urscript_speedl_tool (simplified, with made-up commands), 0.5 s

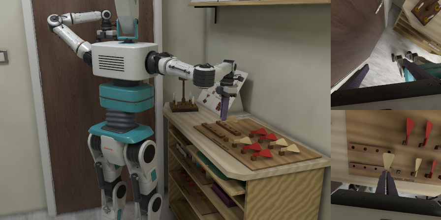R 287 532 1628, -7 100 -3, 33 0 -94, 5. L -360 294 2128, 0 100 0, 83 0 -56, 128. Base. Camera 1492, 0 29 96, 100 1 0

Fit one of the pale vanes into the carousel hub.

right: speedl(in_tool([0.015, -0.290, -0.084, 0.00, 0.04, 0.14]), a=5)
right: rq_move(255)
left: speedl(in_tool([0.000, 0.000, 0.000, 0.00, 0.00, 0.00]), a=5)
left: rq_move(0)
set_base([0.000, 0.000, 0.000])
